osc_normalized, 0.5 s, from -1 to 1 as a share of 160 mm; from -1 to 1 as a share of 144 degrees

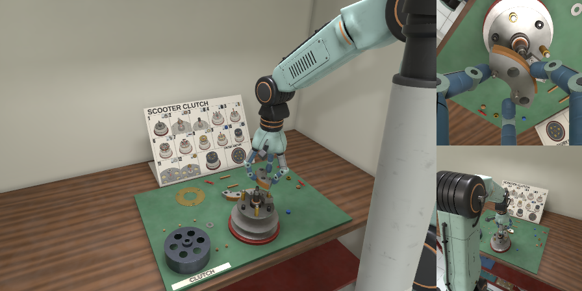R 378 56 195, 0 -1 -100, 97 25 0, 49, tips 0 -31 146, 30 17 146, -28 15 146. Base. Camera -172 471 654, 79 -38 -48, -42 -91 1

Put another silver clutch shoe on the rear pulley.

[0.024, 0.300, -0.133, -0.001, 0.001, -0.011, 0.51, 0.000, 0.000, 0.000, 0.000, 0.000, 0.000, 0.007, 0.006, 0.000, 0.000, 0.000, 0.000]
